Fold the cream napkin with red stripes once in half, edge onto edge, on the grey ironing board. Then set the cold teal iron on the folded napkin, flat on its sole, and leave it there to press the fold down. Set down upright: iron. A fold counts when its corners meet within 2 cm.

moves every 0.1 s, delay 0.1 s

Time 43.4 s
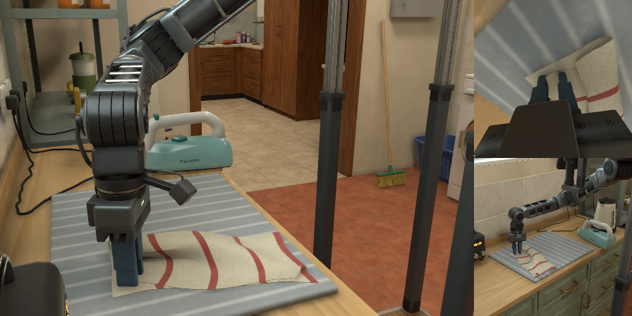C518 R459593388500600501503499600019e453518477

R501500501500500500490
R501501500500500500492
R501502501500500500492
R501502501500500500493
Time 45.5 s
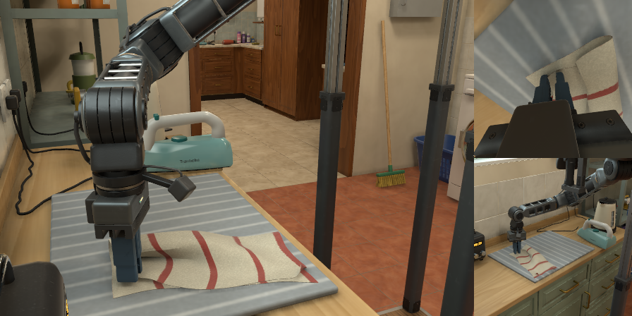C518 R458592388500600501503499600012e453518477

R501496501500500500495
R501496501
hold
hold
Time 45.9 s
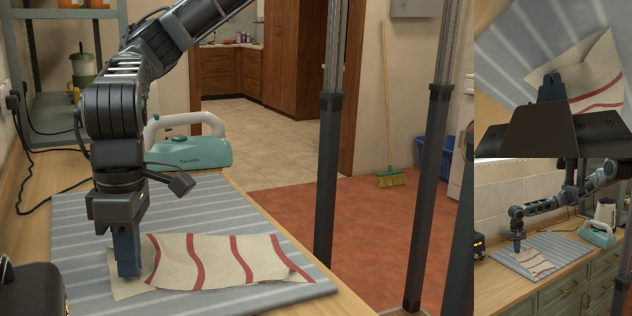C518 R459590388501600501502499600003e453517477

hold
hold
hold
R503494498500496501500
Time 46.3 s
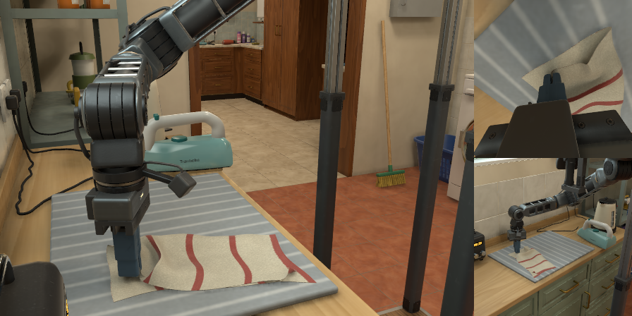C518 R459590388500600501503499600002e453517477

R505490495499491501500
R506492493499488500500
R507496492500487500500e496492490
R508500492500488500500e497494489
